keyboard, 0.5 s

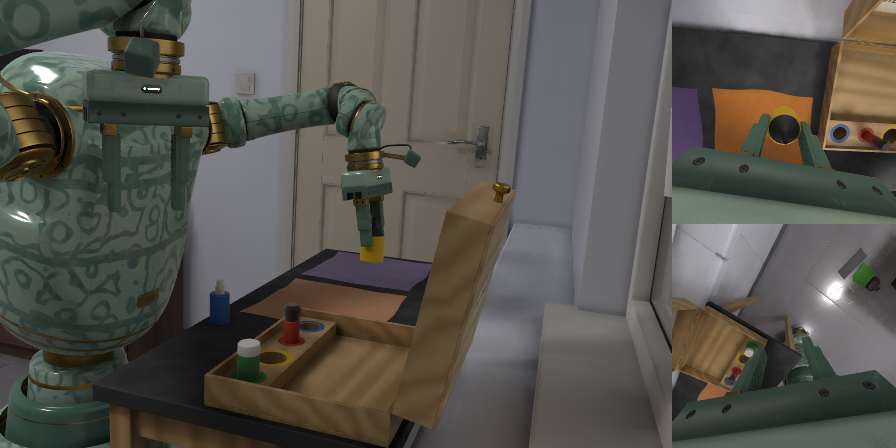R -183 107 622, -1 100 0, -89 -1 -45, 50. L 77 241 1103, 15 98 -9, -47 -1 -88, 40. Base. Camera 394, 1 19 98, 100 -5 0

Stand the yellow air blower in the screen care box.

L> a59 s101 e5 x10
